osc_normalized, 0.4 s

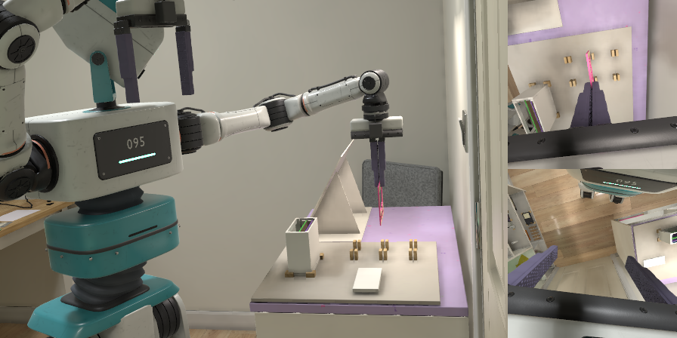R 300 -55 1348, 0 0 -100, 0 100 0, 128. L 404 582 1049, 0 0 -100, 92 39 0, 2. Base. Camera 1144 -856 1396, -62 77 -18, 79 61 -9

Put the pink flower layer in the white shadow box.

[0.000, 0.000, 0.000, 0.000, 0.000, 0.000, -1.00, -0.018, -0.026, 0.122, 0.000, 0.000, 0.000, 1.00, 0.000, 0.000, 0.000]
